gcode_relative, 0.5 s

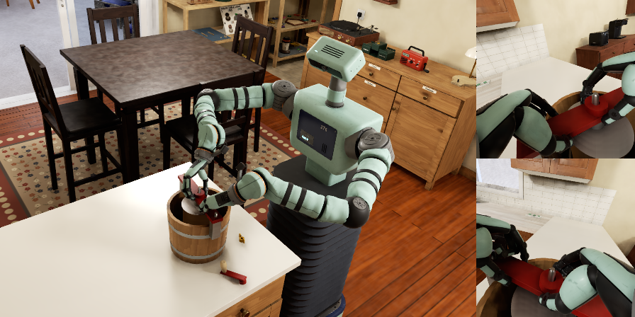R 589 -7 211, 7 57 -82, 99 -12 0, 30, tips 13 18 104, 20 61 105, 5 61 105. L 598 60 209, -6 -54 -84, -99 12 0, 18, tips 13 -17 104, 13 -59 105, 6 -37 54. Base. Camera 1201 908 1087, -53 -64 -55, -80 60 7

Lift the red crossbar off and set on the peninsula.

T1 G91 G1 X-0.5 Y0.3 Z10.6 A0.0 B0.0 C0.0 S14.9
T2 G91 G1 X-0.3 Y0.2 Z13.0 A0.0 B0.0 C0.0 S3.1
T2 M100 (middle) 0.0 -1.0 -1.5
